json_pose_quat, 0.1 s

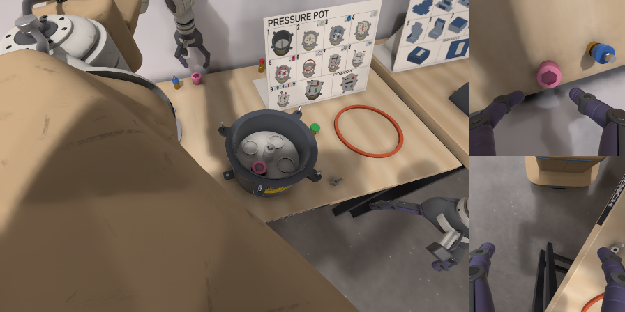R 398 -93 128, 0 0 -100, 0 100 0, 126, tips 0 -74 146, 0 74 147. L 334 717 82, 9 11 -99, -79 62 0, 57, tips 0 37 146, 0 -37 146. Base. Head 55 60. Camera 59 58 586, 28 41 -87, 82 -57 0
{"right": {"position": [0.398, -0.093, 0.128], "rotation": [0.001, 0.000, -1.000, 0.001], "gripper": 0.126, "thumb": [0.000, -0.074, 0.146], "index": [0.000, 0.074, 0.147]}, "left": {"position": [0.334, 0.717, 0.082], "rotation": [0.065, -0.437, 0.897, 0.030], "gripper": 0.057, "thumb": [0.000, 0.037, 0.146], "index": [0.000, -0.037, 0.146]}, "base": [0.000, 0.000, 0.000], "head": [0.959, 1.046]}

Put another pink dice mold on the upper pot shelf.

{"right": {"rotation": [0.000, 0.000, -1.000, 0.000]}, "left": {"position": [0.334, 0.717, 0.080]}}
